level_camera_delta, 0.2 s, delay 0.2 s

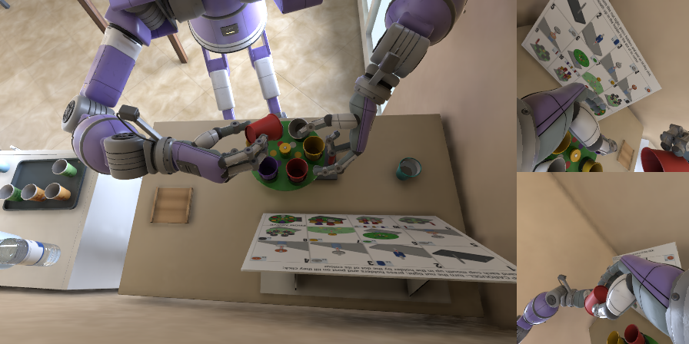R -63 418 236, 81 20 56, 59 -16 -79, 33, tips 15 22 124, 23 70 125, 6 69 126, -10 40 63. L 41 497 237, -93 29 -21, -35 -62 71, 65, tips 15 -7 124, 24 -87 125, 7 -87 125, -10 -40 66. Camera 721, -12 92 37, 99 13 0

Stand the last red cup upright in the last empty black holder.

R571512461522501464497t500502499i500500500m500499500r500500500 L531479496489466528501t500501500i499500500m500500500r500500500
